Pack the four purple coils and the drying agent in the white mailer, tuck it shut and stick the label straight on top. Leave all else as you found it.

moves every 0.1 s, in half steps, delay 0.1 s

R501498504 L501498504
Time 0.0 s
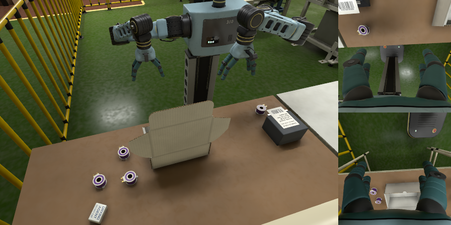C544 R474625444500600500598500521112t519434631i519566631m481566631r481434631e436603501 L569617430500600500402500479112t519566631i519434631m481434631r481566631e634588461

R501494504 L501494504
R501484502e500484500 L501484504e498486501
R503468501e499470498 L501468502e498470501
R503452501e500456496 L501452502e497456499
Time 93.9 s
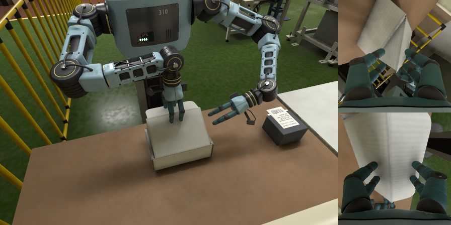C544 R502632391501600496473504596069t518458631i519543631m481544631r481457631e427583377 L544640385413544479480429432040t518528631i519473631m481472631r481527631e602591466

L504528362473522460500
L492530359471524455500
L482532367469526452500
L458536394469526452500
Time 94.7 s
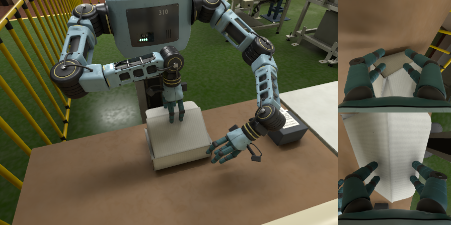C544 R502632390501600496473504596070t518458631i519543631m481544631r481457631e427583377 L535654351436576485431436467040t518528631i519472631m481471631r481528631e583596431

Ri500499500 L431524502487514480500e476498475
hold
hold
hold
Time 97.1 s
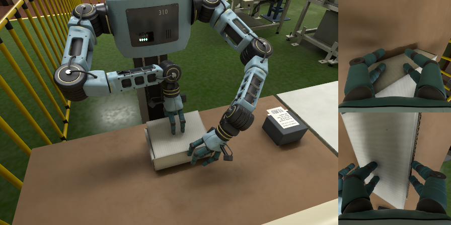C544 R503647386505598483473518595068t519457631i519541631m481541631r481456631e427588378 L524659354445582484421442478040t518528631i519472631m481472631r481528631e584596431

R497512503543500511500i500502500m500501500r500501500
R499508504531500508500m500502500
R499504502517500505500i500502500m500503500r500502500
Rt500501501
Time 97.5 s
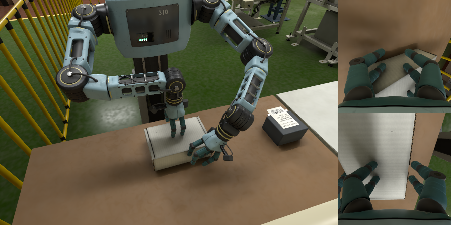C544 R503648387499600504472495596069t519457631i519542631m481541631r481456631e428589379 L524659354445582484421442478040t518528631i519472631m481472631r481528631e584596432

hold
Rt499501501
hold
R497492503r500499500 L506480500t500495500i500505500m500505500r500495500
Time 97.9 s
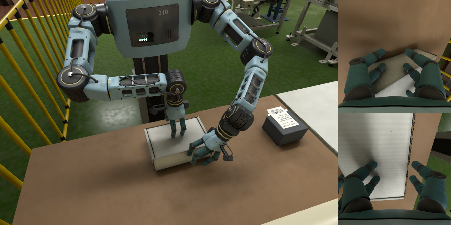C544 R503648387498600506473494596070t519456632i519543631m481543631r481457631e428589379 L524659354445582484421442478040t518528631i519472631m481472631r481528631e584596431

R496474501 L519448497
R487464486t500501500 L537418502498498499500t500495500i500505500m500505500r500495500
R473464462498500499500t500500499 L550404513497496503500t500495500i500505500m500505500r500495500
R460472442496500499500 L566406538492488506500t500499500i500502500m500501500r500498500
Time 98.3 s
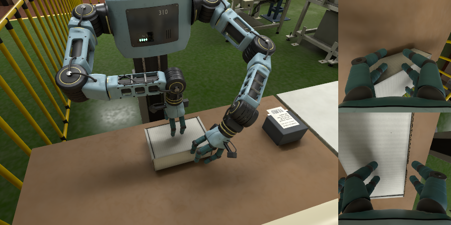C544 R502645385498600506472494596069t518458632i519543631m481543631r481457631e426587378 L528650354445582483422442477029t518523631i519477631m481477631r481523631e588591434

R453478427494500498500 L583416568487480511500t500491497i500515495m500514495r500485495
R450482425494500498500 L596428592483476516500t500498500i500502500m500503500r500498500
R448482424494500498500 L601440603480474520500t500492498i500512496m500512496r500488496
R446486423494500498500 L604456608480474522500t500502501i500495502m500496502r500504502
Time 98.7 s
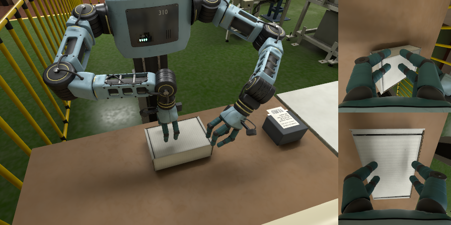C544 R494641373500600503472497596069t518457631i519543631m481543631r481457631e417584378 L542636365442576470428435474016t518517630i519485630m481485629r481515630e603584456

R444488423494500498500 L607478611481476524500
R453492436 L611498612483478526500
R471494461 L616512610483478526500
R486496482 L620520609483478526500
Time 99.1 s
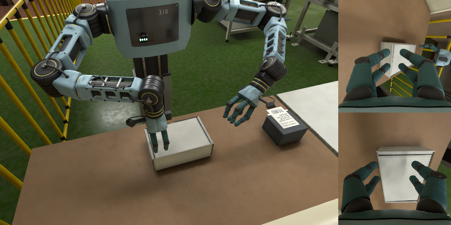C544 R486639361501600501472499596069t518457631i519543631m481543631r481457631e411582378 L560632383438563453442423473021t518519631i519482631m481482631r481518631e607571483

L624522608480476528500
L627522606478476527500
R498500501 L626522608478474527500
L624524610479476525500
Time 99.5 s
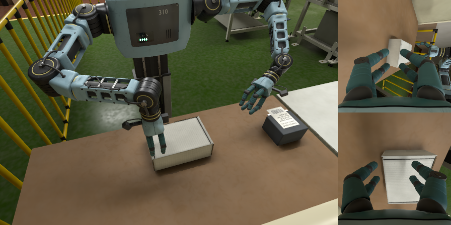C544 R485639359500600501472499596069t518457631i519543631m481543631r481457631e411582378 L581636401436547439459412475022t518519631i519481631m481481631r481518631e605560493

L622524609479476525500
L621526605479476525500
L617532597478476527500
L609550581478480527500
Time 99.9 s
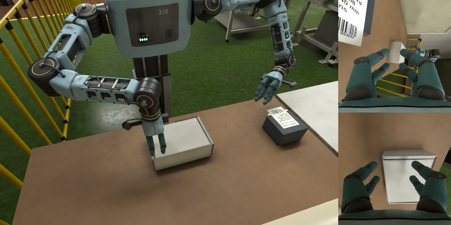C544 R485639360500600501472499596069t518457631i519543631m481543631r481457631e411582378 L602640419440529426477404481022t518519631i519481631m481481631r481518631e605563493

L596576552480482528500
L573584528481486524500
L540560513
L513530506
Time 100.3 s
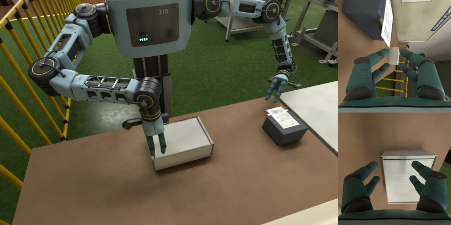C544 R485639359500600501472500596069t518457631i519543631m481543631r481457631e411582378 L618651427444511418494401491022t518519631i519481631m481481631r481518631e604585483

hold
hold
hold
hold
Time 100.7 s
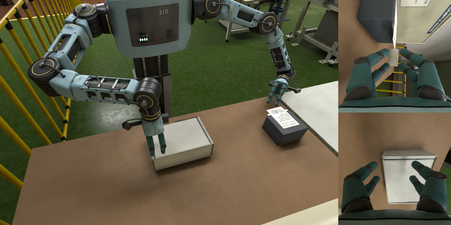C544 R485639360500600501472500596069t518457631i519543631m481543631r481457631e411582378 L619653428445509417495400493022t518519631i519481631m481481631r481518631e604587483

hold
hold
L496498501
hold
